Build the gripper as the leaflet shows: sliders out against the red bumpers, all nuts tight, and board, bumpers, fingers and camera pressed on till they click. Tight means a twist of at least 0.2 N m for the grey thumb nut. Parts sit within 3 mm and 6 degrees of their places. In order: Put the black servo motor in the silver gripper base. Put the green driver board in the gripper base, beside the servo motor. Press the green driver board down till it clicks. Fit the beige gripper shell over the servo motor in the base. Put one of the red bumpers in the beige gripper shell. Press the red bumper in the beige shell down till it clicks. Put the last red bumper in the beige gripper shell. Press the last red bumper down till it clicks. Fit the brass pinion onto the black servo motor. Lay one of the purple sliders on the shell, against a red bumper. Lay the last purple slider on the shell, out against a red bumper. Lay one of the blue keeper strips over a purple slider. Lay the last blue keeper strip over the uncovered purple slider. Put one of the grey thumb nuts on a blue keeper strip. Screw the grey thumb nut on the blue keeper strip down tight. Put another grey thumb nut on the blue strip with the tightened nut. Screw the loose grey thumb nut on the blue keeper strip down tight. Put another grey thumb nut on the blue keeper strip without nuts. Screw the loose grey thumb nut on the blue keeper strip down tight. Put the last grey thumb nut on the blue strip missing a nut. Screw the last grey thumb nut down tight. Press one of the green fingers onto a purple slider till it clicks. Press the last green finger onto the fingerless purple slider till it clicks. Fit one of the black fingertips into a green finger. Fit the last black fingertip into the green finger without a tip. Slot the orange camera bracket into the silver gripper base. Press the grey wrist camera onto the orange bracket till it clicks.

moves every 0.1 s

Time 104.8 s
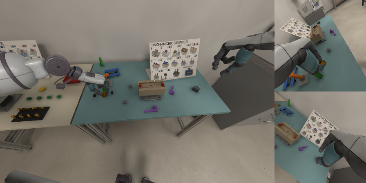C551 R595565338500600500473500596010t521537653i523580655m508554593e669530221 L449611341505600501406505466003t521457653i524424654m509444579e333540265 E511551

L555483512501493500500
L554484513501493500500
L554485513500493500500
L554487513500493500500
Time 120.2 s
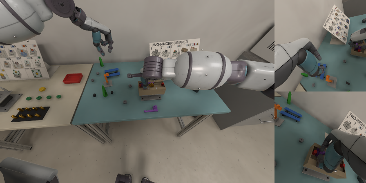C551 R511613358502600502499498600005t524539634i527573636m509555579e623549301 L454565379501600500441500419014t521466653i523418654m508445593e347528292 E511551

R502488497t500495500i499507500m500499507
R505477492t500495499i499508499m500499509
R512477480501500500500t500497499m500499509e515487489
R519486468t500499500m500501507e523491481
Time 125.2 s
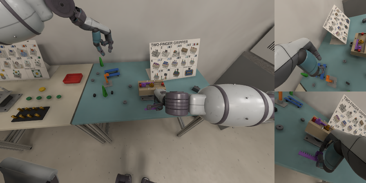C551 R531627328499600505499495600004t524540634i528572636m509556579e645558277 L454565379501600500441500419014t521466653i523418654m508445593e347528292 E511551

R500486501499501500500
R500473503
R501461509498500500500e500474505
R503457515497500499500e501469506
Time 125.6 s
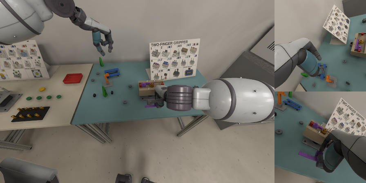C551 R531618329499600503499497600004t524540634i528572636m509556578e646553278 L454565379501600500441500419014t521466653i523418654m508445593e347528292 E511551

R506457524497501499500e501470505
R507463531497501500500e499475504
R509471539497501500500e498479505
R510480544e495485507
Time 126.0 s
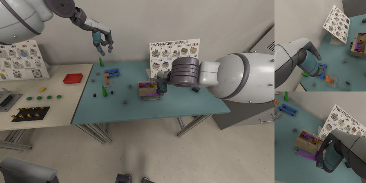C551 R534603341500600499500501600004t524540634i528572636m509556578e645542280 L454565379501600500441501419014t521466653i523418654m508445593e347528292 E511551

R510491543498500500500e495493507
R509499539498500500500e496498506
R508507531e496503505
R506511524500501500500e496505505
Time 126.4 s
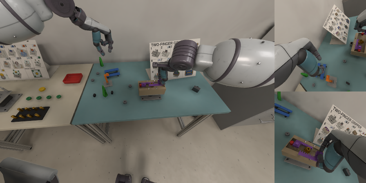C551 R537601356500600496500504600004t524540634i528572636m509556578e643540283 L454565379501600500441501419014t521466653i523418654m508445593e347527292 E511551

R504514515500501500500
R502514508
R501508504500500500500
R500503501
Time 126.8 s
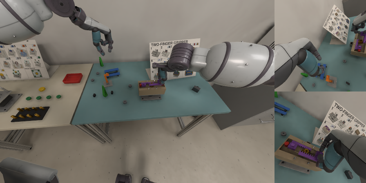C551 R538606360500600495501505600004t524540634i528572636m509556578e642543284 L454565379501600500441500419014t521466653i523418654m508445593e347527292 E511551

hold
hold
hold
R501502500500500502500
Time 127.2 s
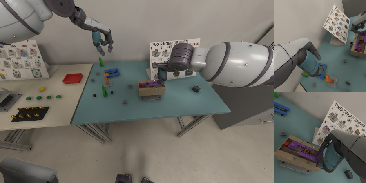C551 R538606361500600495501505600004t524540634i528572636m509556578e642543284 L454565379501600500441501419014t521466653i523418654m508445593e347527292 E511551

R501505500499500504500
R502510500499500506500
R502514500499500507500
R502511498500500505500
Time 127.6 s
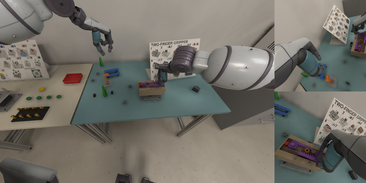C551 R538609361493600494501506600004t524540634i528572636m509556578e644546281 L454565379501600500441501419014t521466653i523418654m508445593e347528292 E511551

R501505498t502513493i501489495
R500501498501500498500
R500501499500500495500
R499501500500500494500
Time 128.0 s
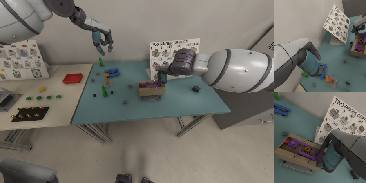C551 R539611360494600495501505600004t524540634i527572636m509556578e644547281 L454565379501600500441500419014t521466653i523418654m508445593e347527292 E511551

R499501500500500494500e493493509
R499502499
R499503500
R500506499500500499500
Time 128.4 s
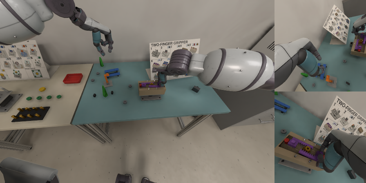C551 R539612360500600495501505600004t524540634i527573637m509556578e642546284 L454565379501600500441500419014t521466653i523418654m508445593e347528292 E511551

R500505500
hold
hold
hold
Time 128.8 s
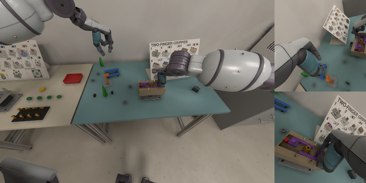C551 R539613360500600495501505600004t524540634i527572637m509556578e642546284 L454565379501600500441501419014t521466653i523418654m508445593e347528292 E511551

R500498500
R500494500
R500490500
R500489500
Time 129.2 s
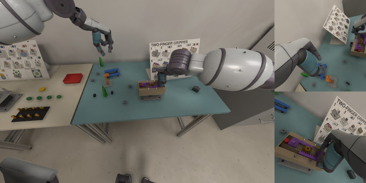C551 R538611360500600495501505600004t524540634i527572637m509556578e642546284 L454565379501600500441500419014t521466653i523418654m508445593e347528292 E511551

R500492500
hold
hold
hold
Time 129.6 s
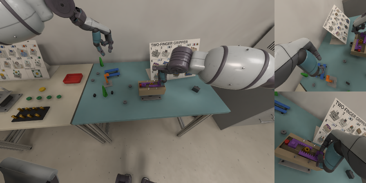C551 R538609360500600495501505600004t524540634i527573637m509556578e642545284 L454565379501600500441500419014t521466653i523418654m508445593e347528292 E511551

R501503500502500506500
R502506500503499510500
R503506498503499509500
R501503497
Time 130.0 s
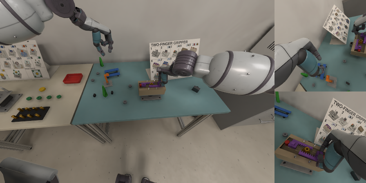C551 R538611360490600498500502600004t524540634i527573637m509556578e645548279 L454565379501600500441501419014t521466653i523418654m508445593e347528292 E511551

R499502498501500499500
R498502500500500495500e495495508
R498502500500500494500e492493511
R498501500500500494500
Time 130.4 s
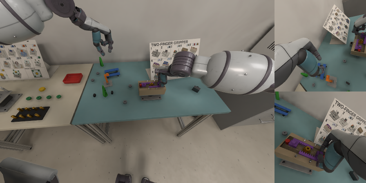C551 R538611360496600499500501600004t524540634i527573637m509556578e645547281 L454565379501600500441500419014t521466653i523418654m508445593e347528292 E511551

R500501499
R500503499
R501505500
R501505500t501512495i502488493
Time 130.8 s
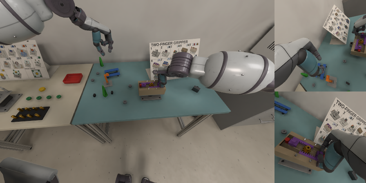C551 R538612360498600499500501600004t524540634i527573637m509556578e643547282 L454565379501600500441500419014t521466653i523418654m508445593e347528292 E511551

hold
R500501500
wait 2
Rt500506498i501494497
Rt501500500i500499500
Rt500499500i500501500
hold
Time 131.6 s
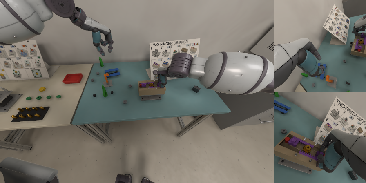C551 R539613360498600499500501600004t525540634i527572637m509556578e643547282 L454565379501600500441500419014t521466653i523418654m508445593e347528292 E511551

Rt500498500i500502500
R500498500t500498500i500503500m500500501
R500488499t500495500i499507500m500499504
R502477498498499499500t500494500i499508499m500499507
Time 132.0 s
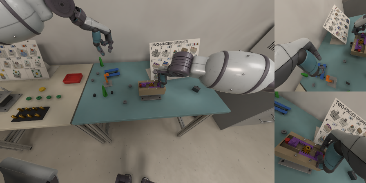C551 R539610360498600499500501600010t524536634i526578636m509556581e644547282 L454565379501600500441500419014t521466653i523418654m508445593e347528292 E511551

R506471494497497499500t500496500m500500507
R510474489496496500500t500499499m500500508e509481489
R513489487495497500500m500500507
R513505488496497500500m500499506
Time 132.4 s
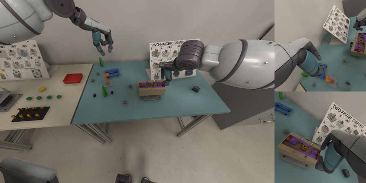C551 R543603355500600493495507600014t524534633i526582636m509555591e647540279 L454565379501600500441501419014t521466653i523418654m508445593e347528292 E511551

R509516492496497499500
R505516497497498499500
R500510500
hold
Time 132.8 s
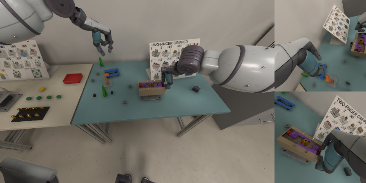C551 R544608354501599490493510599014t524534633i526582636m509554593e648543276 L454565379501600500441500419014t521466653i523418654m508445593e347528291 E511551

hold
hold
hold
R501504500
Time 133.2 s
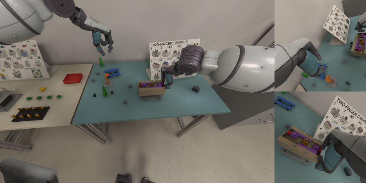C551 R544608354501599490493510599014t524534633i526582636m509554593e648543277 L454565379501600500441501419014t521466653i523418654m508445593e347528292 E511551

R500507500
R500508499
R500507499
R500506500
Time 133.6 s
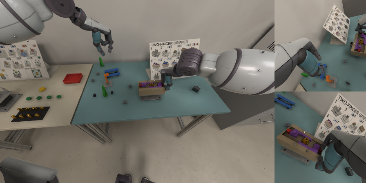C551 R545611353501599490493510599014t524534633i526582636m509554593e648544276 L454565379501600500441500419014t521466653i523418654m508445593e347528292 E511551

R500505500
R500504500
hold
Ri500500501
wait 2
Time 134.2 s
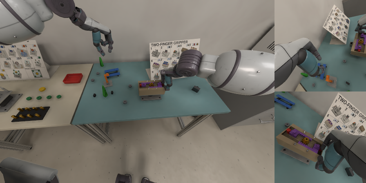C551 R545611354500600491493509599013t524534633i526581634m509554593e648545276 L454565379501600500441501419014t521466653i523418654m508445593e347528292 E511551

Ri500501501
R500504499
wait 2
Ri499501502 Lt500502501i500497501
Ri499502502 Lt500512503i499486503
Lt500525503i498471502
Lt500538500i498460498
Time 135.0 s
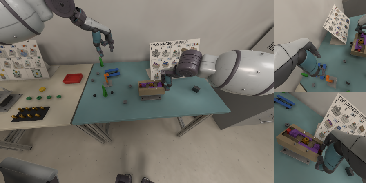C551 R545611354500600491493509599013t524534633i526581635m509554593e648545276 L454565379501600500441501419041t521483656i522397657m508445593e347528292 E511551

Ri499502502 Lt500536496i499470496
Lt500525496i500481496
hold
R500505500
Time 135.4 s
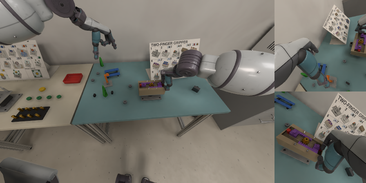C551 R545611354500600491493509599013t524534633i526581635m509554593e648545276 L454565379501600500441501419086t521514652i521371653m508445593e347528292 E511551

Ri499502502
hold
R503497498499499500500i499503503 L499507505500497500500t500492501i500503501
R508484497499498500500e506488492 L498518513500492500500t500488502i500506502
R517470495500497500500e513482482 L497529519500487500500t500486501i500509502
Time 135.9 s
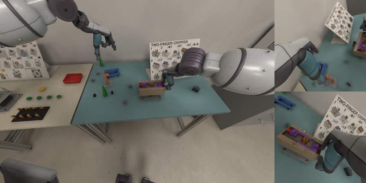C551 R547608353500600491491509599015t524534633i525584638m509554593e649544275 L454570382501600500447500415075t521505653i521375654m508445593e347528292 E511551

R527461492502497500500i500499498e519479471 L497534523500484500500t500488500i500511501
R534462487502496500500 L496538523500482500500t500489500i500511500
R538462486502495500500 L497538524501482500500t500490500i500510500
R540463486501495500500i500499499 L496538524501482501500t500491498i500510500e510507514
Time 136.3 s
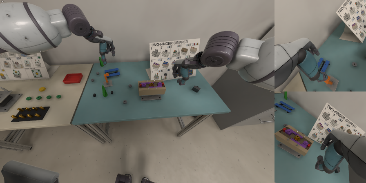C551 R560592348501600494485506599014t524534633i526582636m509554593e658536261 L452584392501600499469500405054t521491653i521389655m508445593e350532297 E511551

R541465487501496500500 L496540524501482501500t501490491i500510497e514506517
R541467487501496501500 L496540525501481500500t502489484i500510492
R542466487502496501500 L496540524501481500500t503490482i502509487
R542468485502495501500 L496541523501482501500t501495490i503509484
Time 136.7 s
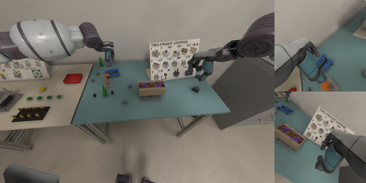C551 R577578343501600497479503598014t524534633i526582635m509554593e665533242 L450601401501600499495499400033t524477636i523403644m508445593e356536304 E511551

R542467486502495500500 L497540522501482501500t501495495i503509488e517512519
R541470486501496500500e508495459 L496541522501482501500t500494498i499500504m500500499e518512519
R539472488501496500500e506495463 L496541521501482501500t500490497i499503505m501500497e520514519
R528478491 L497538518501483500500t500500499i501501497m501500500e519515517
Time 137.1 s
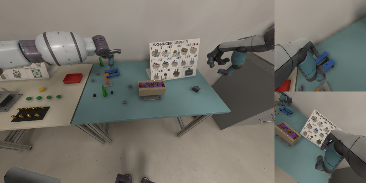C551 R593566338500600500473500596014t524534633i526582635m509554593e669531225 L449617410501600499519499402023t524470633i523408643m509445591e363541312 E511551

R514490495 L498534512501485500500t500502500i501501492m500500501e518514515
R503499499500500500500 L499526507501490501500i501499494
L499512504t500501500i500498500
Li500502500
